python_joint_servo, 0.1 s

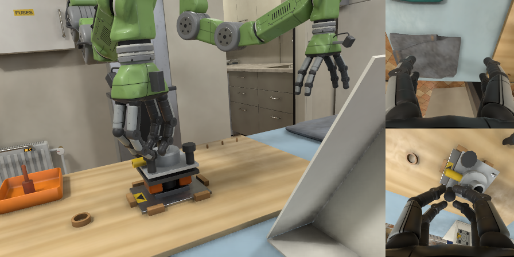R joints -2 23 32 51 130 135 16, 610 -175 125, 0 0 -100, -44 90 0, 11, tips 19 -13 146, 18 13 147, -18 13 146, -18 -13 146. L joints 25 -8 67 52 122 146 -174, 478 386 153, 0 0 -100, 0 -100 0, 126, tips 18 74 147, 18 -74 147, -18 -74 147, -18 74 147. Torso joints 812. Base. Camera 1091 -290 280, -89 38 -25, 41 91 -9
right.servo_j([-0.040, 0.404, 0.556, 0.896, 2.265, 2.357, 0.282])
right.gripper.move(0.011)
right.move_thumb(0.019, -0.013, 0.146)
right.move_index(0.018, 0.013, 0.147)
right.move_middle(-0.018, 0.013, 0.146)
right.move_ring(-0.018, -0.013, 0.146)
left.servo_j([0.444, -0.131, 1.167, 0.915, 2.123, 2.545, -3.034])
left.gripper.move(0.126)
left.move_thumb(0.018, 0.074, 0.147)
left.move_index(0.018, -0.074, 0.147)
left.move_middle(-0.018, -0.074, 0.147)
left.move_ring(-0.018, 0.074, 0.147)
torso.move(0.812)
base.move(0.000, 0.000, 0.000)

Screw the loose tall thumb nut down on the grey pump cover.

right.servo_j([-0.042, 0.384, 0.622, 0.830, 2.286, 2.324, -0.206])
right.move_thumb(0.019, -0.013, 0.147)
right.move_middle(-0.018, 0.013, 0.147)
right.move_ring(-0.018, -0.013, 0.147)
